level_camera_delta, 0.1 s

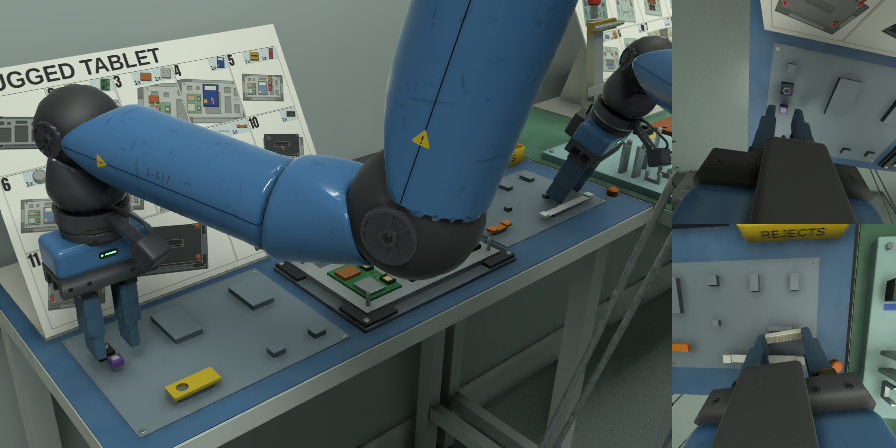R 354 464 1046, -30 92 26, 66 0 75, 49. L -225 445 623, 0 100 0, 78 0 63, 25. Base. Camera 487, 0 45 89, 100 0 0

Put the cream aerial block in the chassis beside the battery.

R498486497499500499490 B500500500
